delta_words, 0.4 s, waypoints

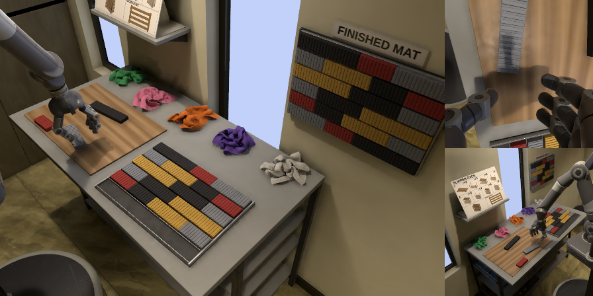R -518 853 1052, 12 99 9, 76 -15 63, 60, tips 0 -43 176, 30 41 178, 0 40 178, -30 40 178. Base. Camera 955, 0 66 75, 100 -1 0

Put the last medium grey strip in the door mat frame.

R left 64 down 26 away 68 tipnear 2 cw 4 tipleft 3 close 1t500501500i500500500m500500500r500500500
